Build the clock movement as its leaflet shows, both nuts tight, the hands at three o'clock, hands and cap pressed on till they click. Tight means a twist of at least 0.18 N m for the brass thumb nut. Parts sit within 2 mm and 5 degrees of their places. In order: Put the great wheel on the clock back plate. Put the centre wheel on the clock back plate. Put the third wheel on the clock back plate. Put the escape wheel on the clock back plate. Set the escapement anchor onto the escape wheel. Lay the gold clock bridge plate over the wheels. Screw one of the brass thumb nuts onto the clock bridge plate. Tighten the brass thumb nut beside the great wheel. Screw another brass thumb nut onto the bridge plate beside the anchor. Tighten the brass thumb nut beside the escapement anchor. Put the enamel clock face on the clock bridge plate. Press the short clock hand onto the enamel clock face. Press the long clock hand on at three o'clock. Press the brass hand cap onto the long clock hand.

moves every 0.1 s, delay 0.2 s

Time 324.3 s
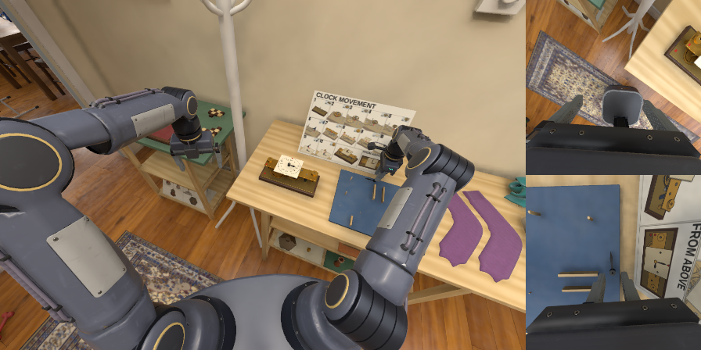C551 R624674385500600500533500594028e593584319 L447623356500600500599500511110e425541284

R497513498
R498514498
R499511498
R500506498
R500502499
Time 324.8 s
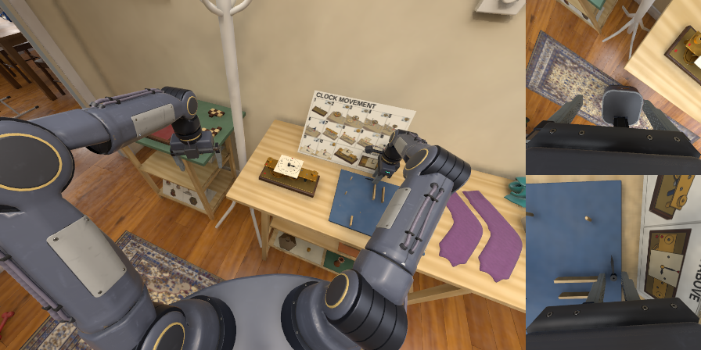C551 R623679385500600499534501594028e593586320 L447623356500600500599500511110e425541284

hold
hold
hold
R499500499500500500472
hold
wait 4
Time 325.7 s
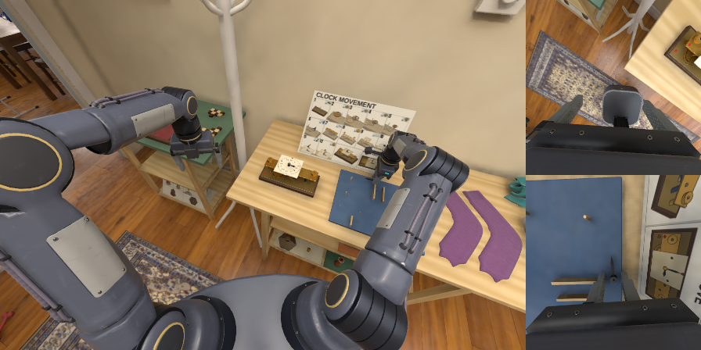C551 R623680385500600499534501594028e593587320 L447623356500600500599500511110e425541284

hold
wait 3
R499492499
R498482499
R493467500501503500500
R485456500500506500500
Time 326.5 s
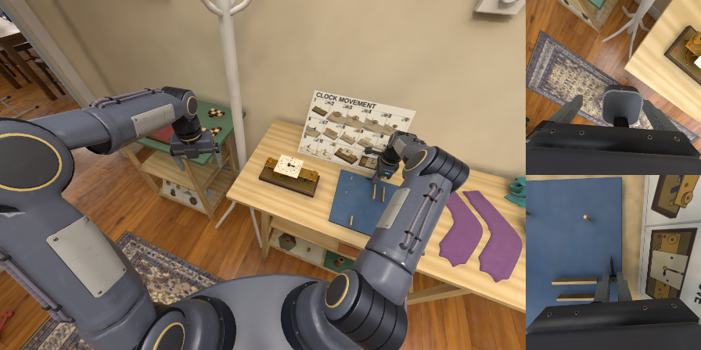C551 R623678385500600499534501594012e593585320 L447623356500600500599500511110e425541284

R473450501500512500500
R461452501500518500500
R449458502500524500500
R442469501499528500500
R436481502499530501500
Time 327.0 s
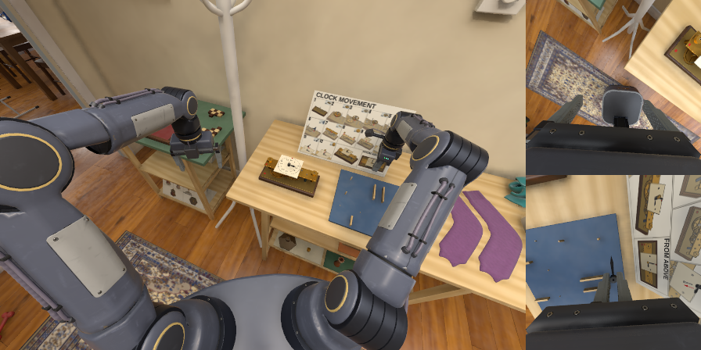C551 R610655386500600500553499585012e584567315 L447623356500600500599500511110e425541284

R434491503500531500500
R433498504500532500500
R432500504500532500500
R430501503500532500500
R431502502500532500500
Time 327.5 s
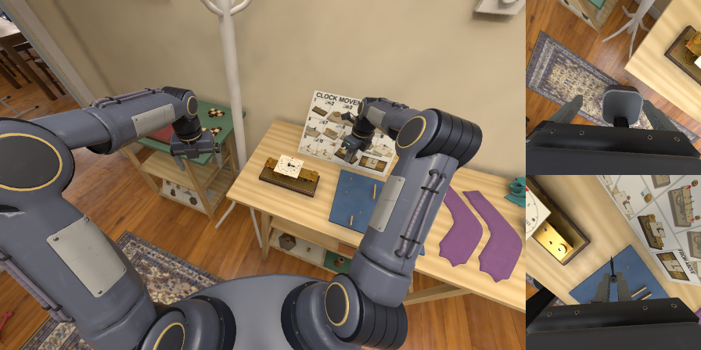C551 R577648388500600500590500544012e567558316 L447623356500600500599500511110e426541284

R431502502500533501500
R432501503500532501500
R435501504500531500500
R442502504500528500500
R456506503501521500500
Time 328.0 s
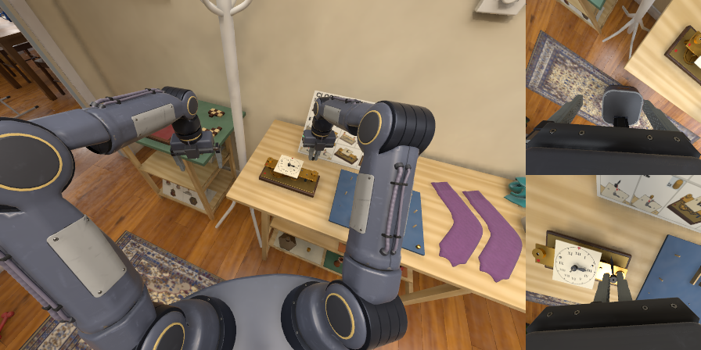C551 R541648390500600500599500488012e548557319 L447623356500600500599500511110e426541284

R473509502501513500500
R487510500
R497508499500502501500
R500505499
R500502500
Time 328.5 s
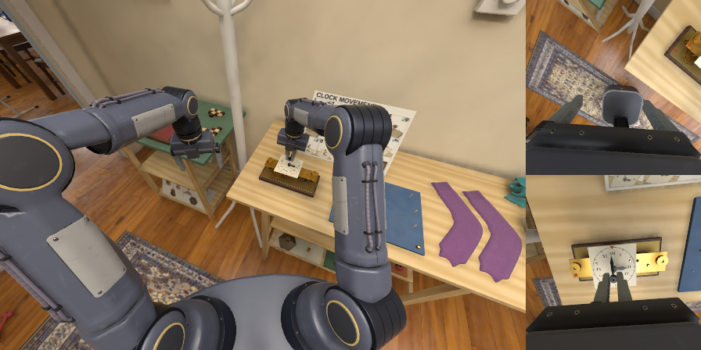C551 R525652391500600500592500461012e540559322 L447623356500600500599500511110e426541284

R500501500500500499500
hold
hold
hold
hold
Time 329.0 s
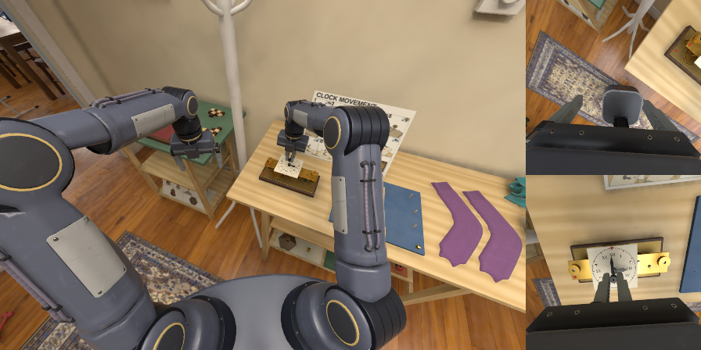C551 R525653391500600500592500461012e540560322 L447623356500600500599500511110e426541284

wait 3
R500501499
R501502499
R501503499
R500504498
R500504498
R500504499
R500505499
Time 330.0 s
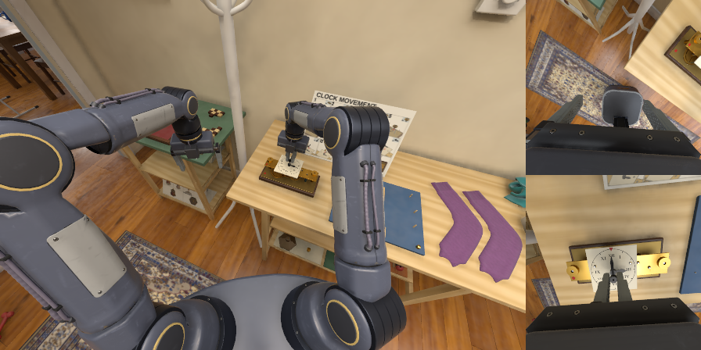C551 R526654391500600500592500461012e540560322 L447623356500600500599500511110e426541284

R500507499
R500509499
R500501499
hold
hold
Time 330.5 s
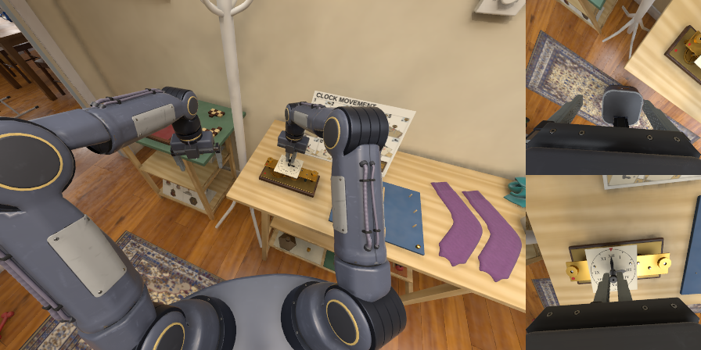C551 R526654392500600500592500461012e540561323 L447623356500600500599500511110e426541284

hold
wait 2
R499500499
R498500499
hold
R499501498
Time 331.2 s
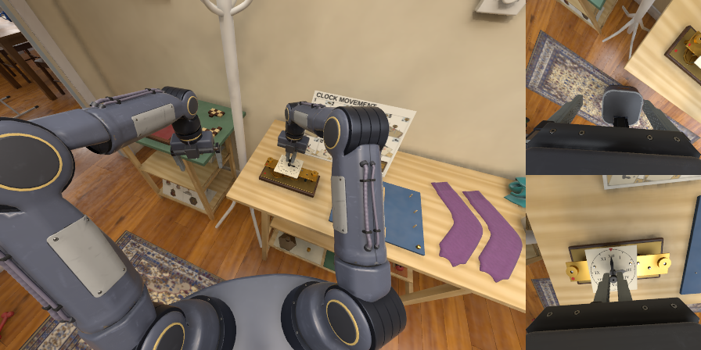C551 R526654391500600500592500461012e540561323 L447623356500600500599500511110e426541284

hold
R500501499
hold
R501501499
R500501499
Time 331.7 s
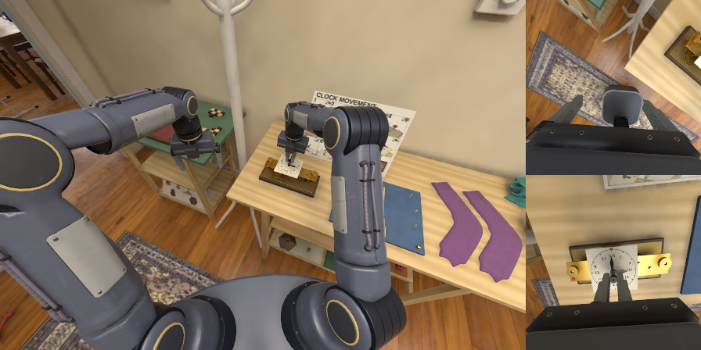C551 R526654391500600500592500461012e540561323 L447623356500600500599500511110e426541284

R499501500
hold
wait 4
R499502498
R499504498
R500506499
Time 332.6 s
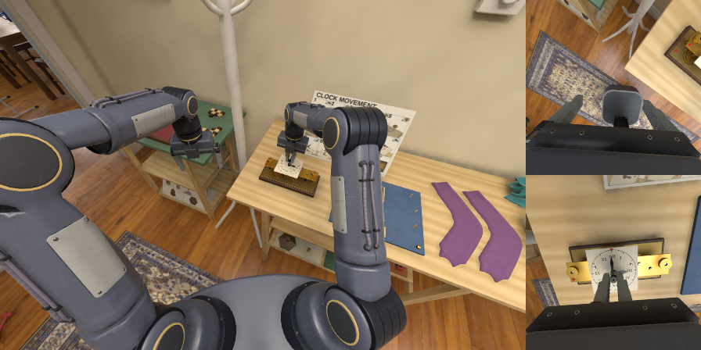C551 R526655392500600500592500461012e540561323 L447623356500600500599500511110e426541284

R500507499
R499506499
R499505498
R499504498
R499503498
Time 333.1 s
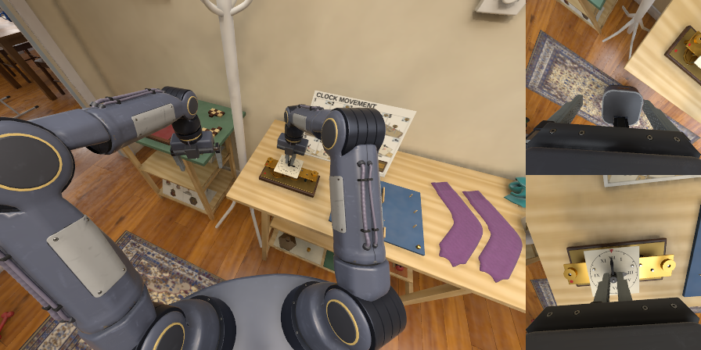C551 R526658391500600500592500461012e539562324 L447623356500600500599500511110e426541284

R499503498
hold
R499502498
hold
hold
R499500499
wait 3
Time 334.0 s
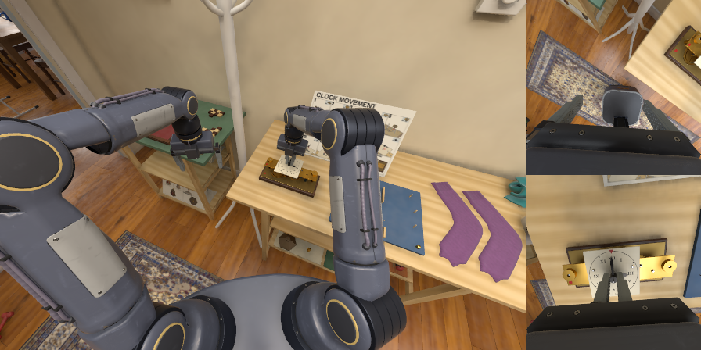C551 R526658392500600500592500461012e539562324 L447623356500600500599500511110e426541284

R499500499500500500515
R499500499500500500510
hold
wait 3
R500498499
R500492498
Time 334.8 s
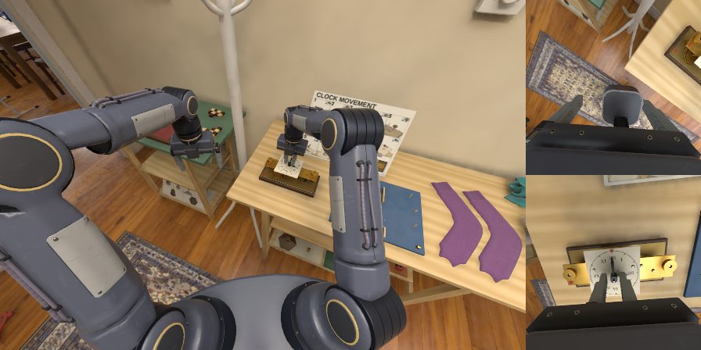C551 R525658392500600500592500461022e539562324 L447623356500600500599500511110e426541284

R501485498
R504479496
R511479491501500500506
R522488482
R533496474
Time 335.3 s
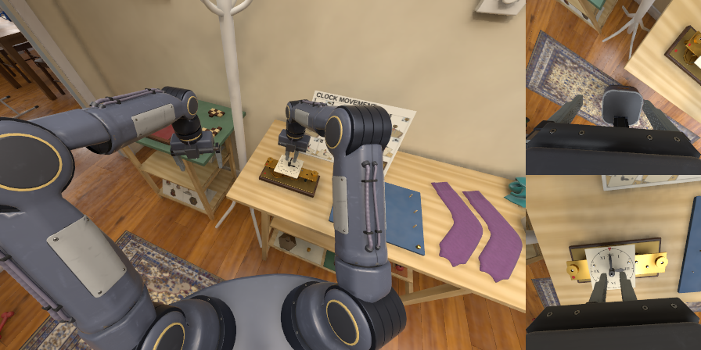C551 R528650390500600500592500461022e541558320 L447623356500600500599500511110e426541284

R542500468
R545501465
R545501464
R543501465
R545500464
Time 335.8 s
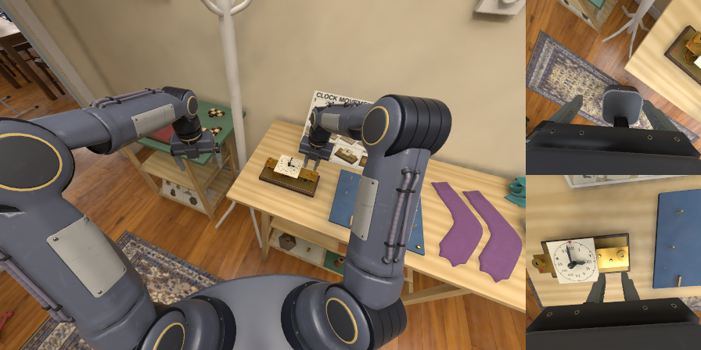C551 R548649375500600501592501461028e554547309 L447623356500600500599500511110e426541284

R546501464
R548501465
R546502467499499500500
R546501466
R545501466
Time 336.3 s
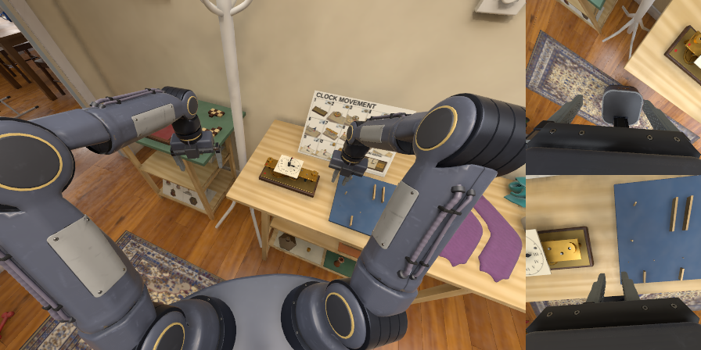C551 R571650359500600501592501461028e564542298 L447623356500600500599500511110e426541284

R545500465
R544499465
R545499463
R544500463
R543504464
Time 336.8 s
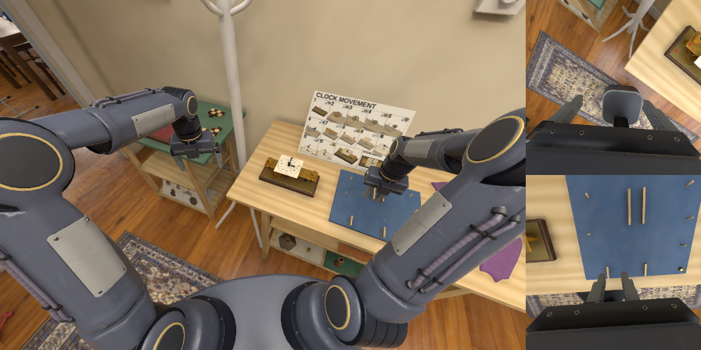C551 R595649341499600500592501462028e573540287 L447623356500600500599500511110e426541284

R544509465
R543517467
R541524469
R540530470
R537532473
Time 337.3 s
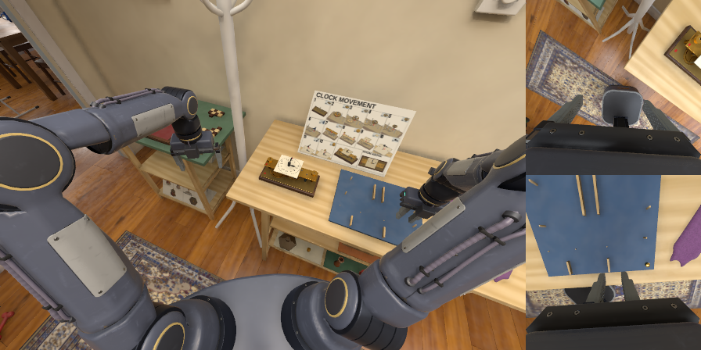C551 R620656322499600500592501462028e581542283 L447623356500600500599500511110e425541284

R534534475
R527531479
R516523485
R508514492
R502507497
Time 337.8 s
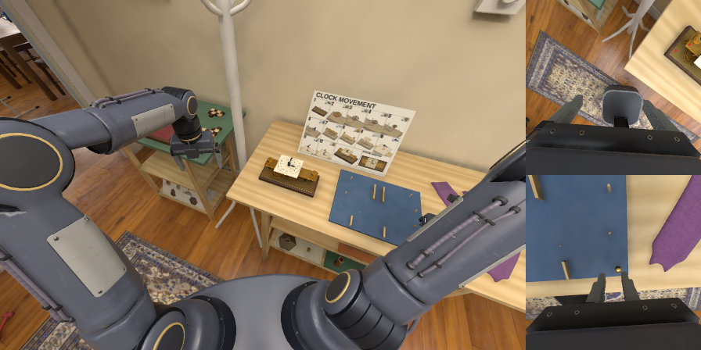C551 R636672310499600500592501462028e592552289 L447623356500600500599500511110e425541284

hold
R499500499
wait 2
R500504500
R500508500
R500512501
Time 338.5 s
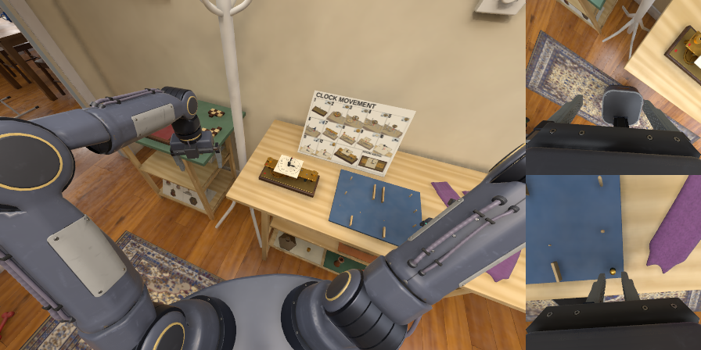C551 R637673310500600500592500462028e593553290 L447623356500600500599500511110e425541284

R500514501
R500512500
R499507499
R499503499
hold
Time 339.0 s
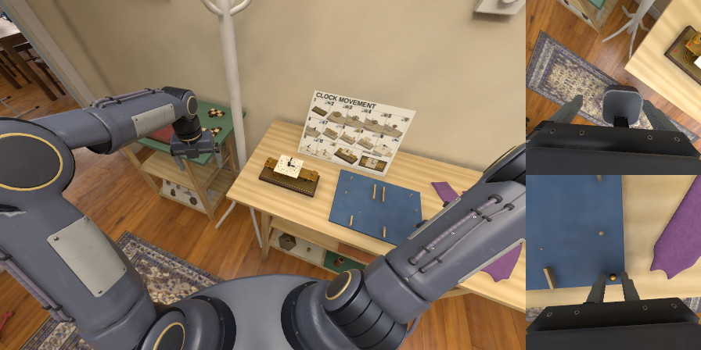C551 R637679310499600500592500462028e596557292 L447623356500600500599500511110e425541284

hold
hold
R500500499500500500472
hold
hold
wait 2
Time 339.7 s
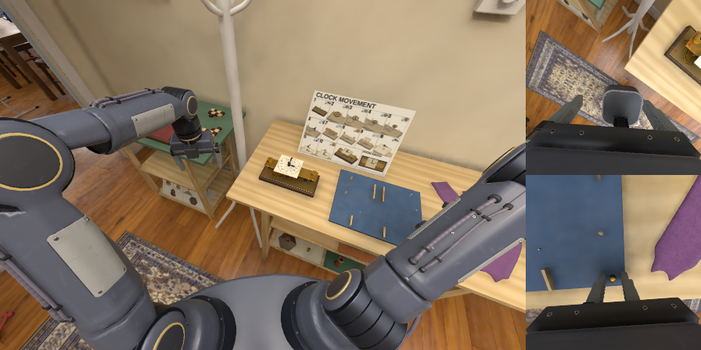C551 R637680310500600500592500462017e596557292 L447623356500600500599500511110e425541284

hold
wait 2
R499493500
R498484500
R496470501
R492459504
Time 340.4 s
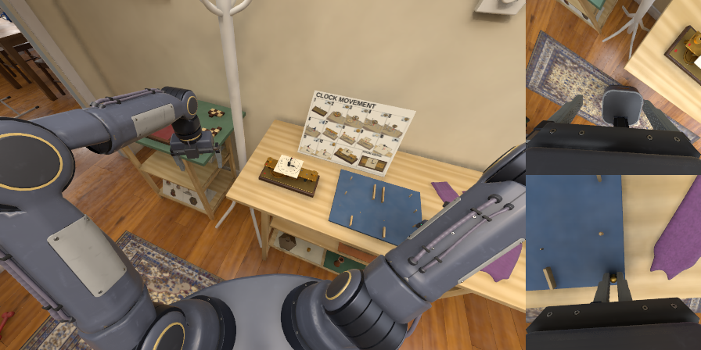C551 R637678310500600500592500462012e596556292 L447623356500600500599500511110e425541284

R485453510500499500500
R477456515500499500500
R469463520
R462471524
R457481528500499500500
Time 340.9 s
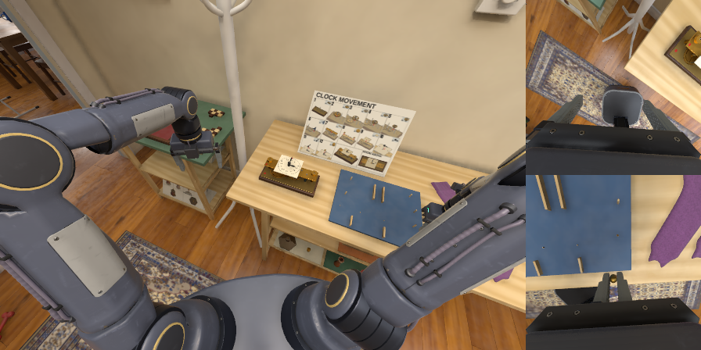C551 R630656316500600500593500462012e585545284 L447623356500600500599500511110e425541284

R456488531
R456495532
R455498533
R456500531500499501500
R453501532
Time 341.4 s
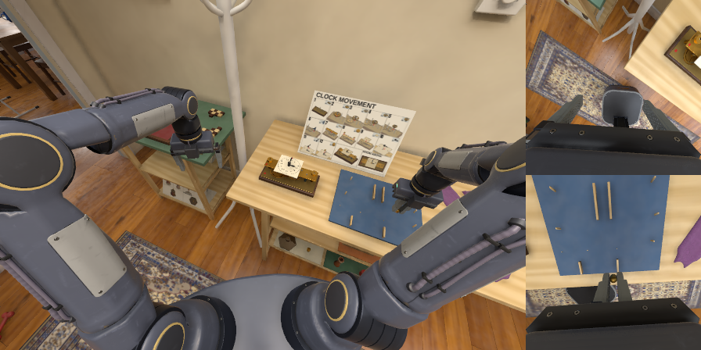C551 R608649331501600500593499463012e577539280 L447623356500600500599500511110e426541284

R454501532
R454501532501499500500
R455500532
R456499532
R455499532500499500500
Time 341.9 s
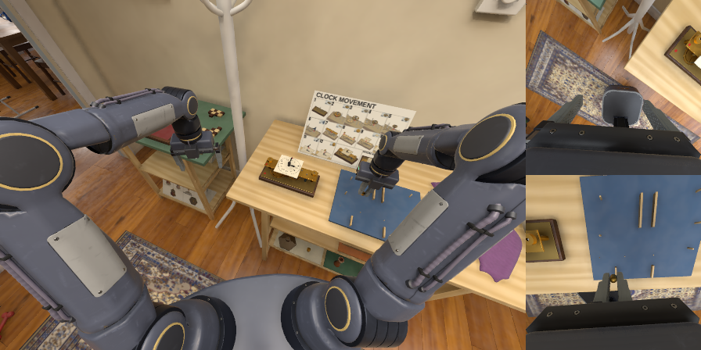C551 R582649351500600500593500464012e570541291 L447623356500600500599500511110e426541284

R454500532
R454501532
R453502532
R453501533501499500500
R453499534
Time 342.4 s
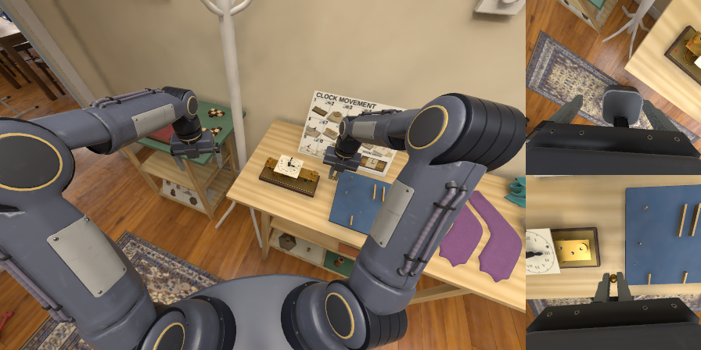C551 R559649368500600500594500465012e560545304 L447623356500600500599500511110e426541284

R454499532500499500500
R454499531
R456500529
R459502527501499500500
R470507520
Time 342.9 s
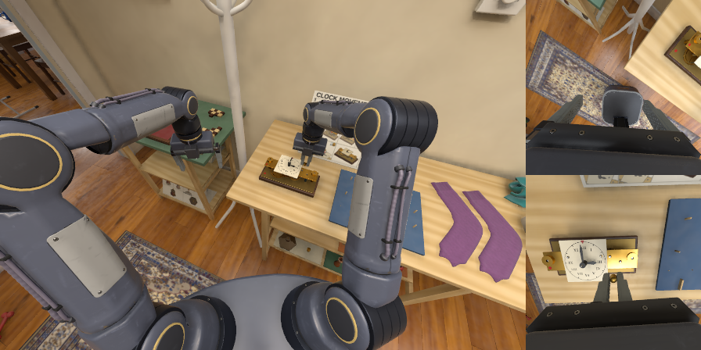C551 R535648385500600499594500467012e547554316 L447623356500600500599500511110e426541284

R480510514
R491510506
R497508501
hold
R500502498
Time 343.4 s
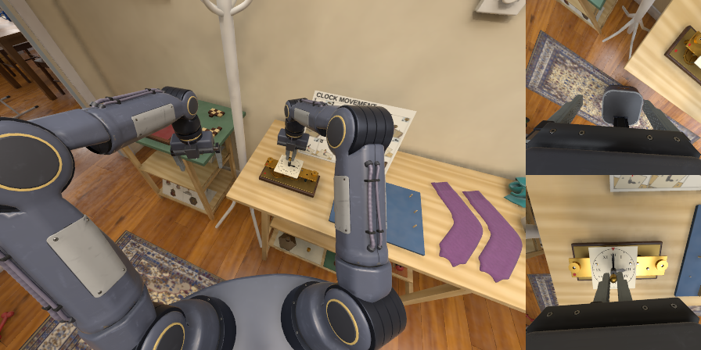C551 R526652392500600500594500467012e541560322 L447623356500600500599500511110e426541284

hold
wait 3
R500502499
R500503499
R499504498
R499504498
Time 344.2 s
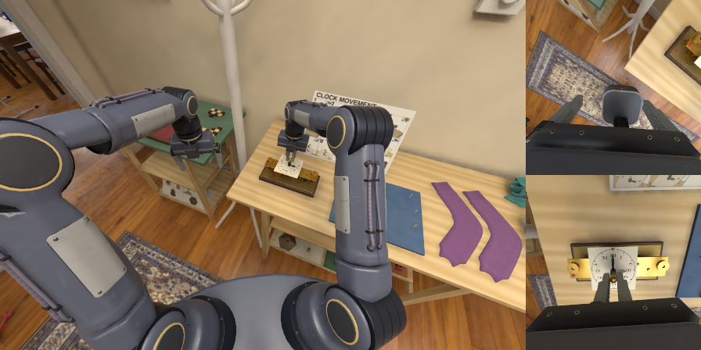C551 R526653392500600500594500467012e541560322 L447623356500600500599500511110e426541284

R499505499
R500505499
R500505499
R500504498
R500504499
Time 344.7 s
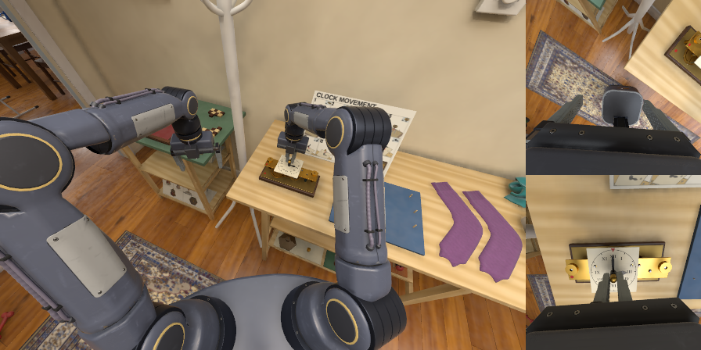C551 R526655392500600500594500467012e541561323 L447623356500600500599500511110e426541284

R500505499
R500506499
R500507499
hold
R500506499500500500500
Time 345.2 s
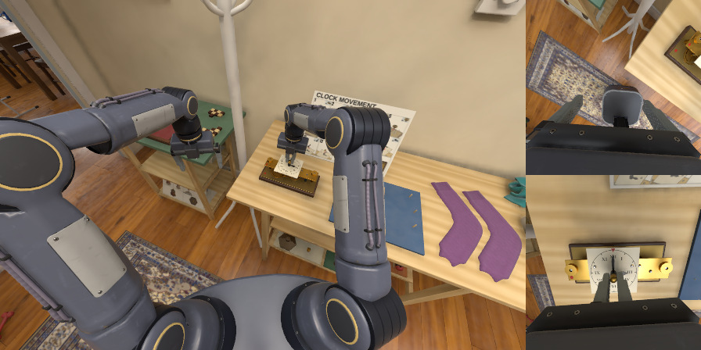C551 R526656392500600500595500467012e541561324 L447623356500600500599500511110e426541284

hold
hold
R500501499
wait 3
R500500499
hold
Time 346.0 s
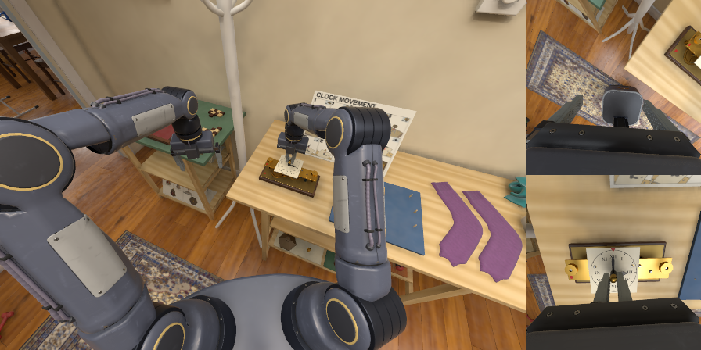C551 R526656392500600500595500467012e541561323 L447623356500600500599500511110e426541284

hold
hold
R500500499500500500514
R500500499500500500510
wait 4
R499500498
R499496498
R499490498
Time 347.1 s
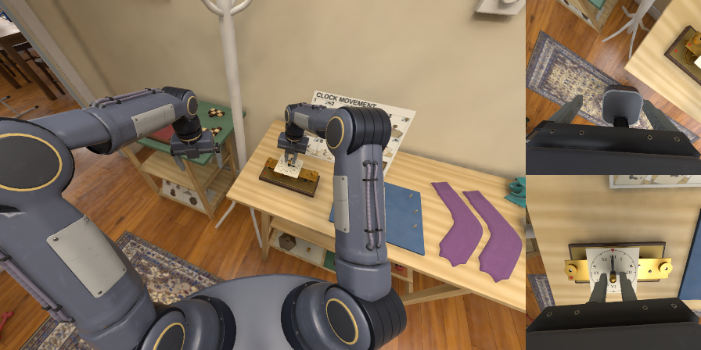C551 R526655392500600500595500467022e541561323 L447623356500600500599500511110e426541284

R499477495
R499465489500500500538
R501458480
R503460472
R504466466
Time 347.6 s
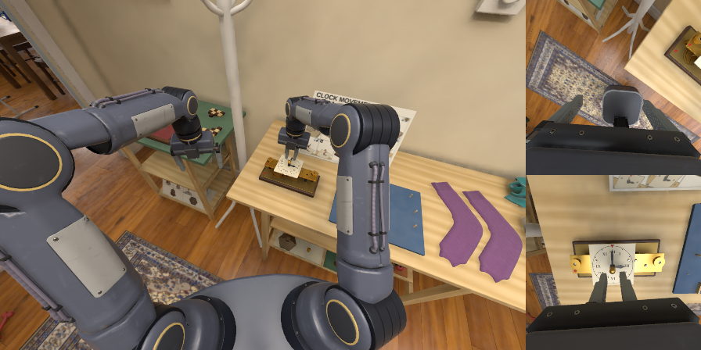C551 R526644389500600500595500467022e543554317 L447623356500600500599500511110e426541284

R504475463
R504485468
R504491474
R503497483
R501499490
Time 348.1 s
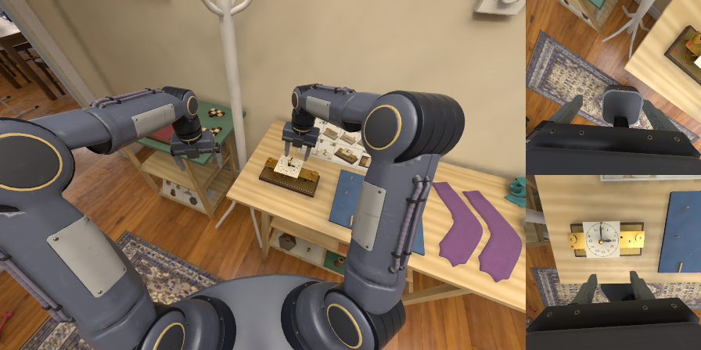C551 R528630373500600500595500467060e549542302 L447623356500600500599500511110e426541284

hold
hold
hold
hold
hold
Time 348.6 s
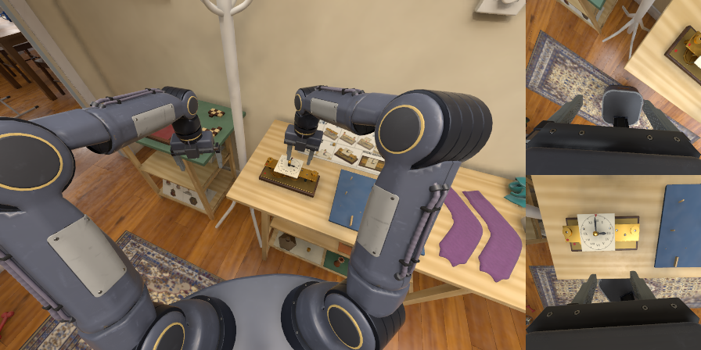C551 R529630369500600500595500467060e550541300 L447623356500600500599500511110e426541284

hold
hold
hold
hold
hold
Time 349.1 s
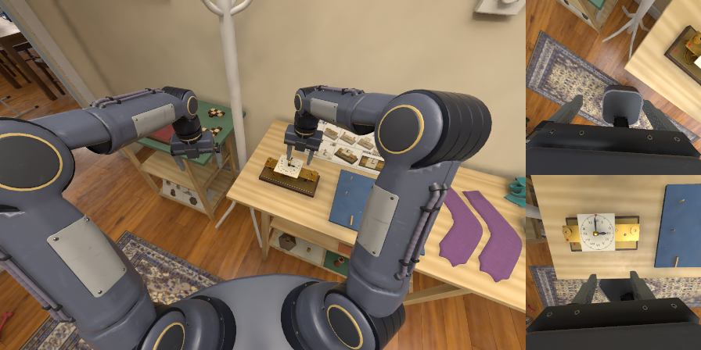C551 R529630369500600500595500467060e550541300 L447623356500600500599500511110e426541284

done
